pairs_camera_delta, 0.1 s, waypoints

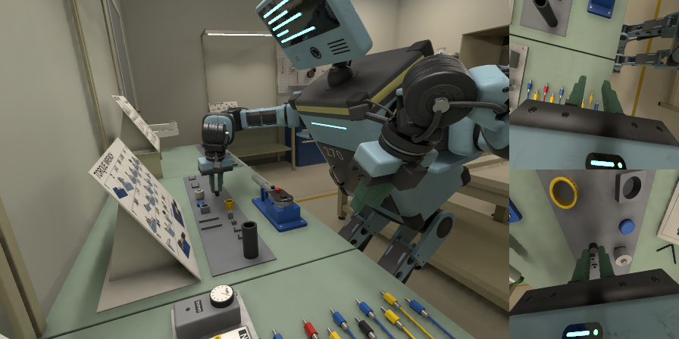R -137 67 930, -4 88 48, -91 17 -39, 16. L 197 57 454, -11 73 67, 94 -15 31, 30. Base. Camera 368, -6 -96 -28

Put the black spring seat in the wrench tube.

R: position x=+9 y=-25 z=+13 rotation rx=-10.6 ry=+2.4 rz=-3.4 grip=-2 | L: position x=+0 y=-1 z=+0 rotation rx=+0.2 ry=-0.1 rz=-0.1 | base forward=+0 left=+0 turn_left=+0.0
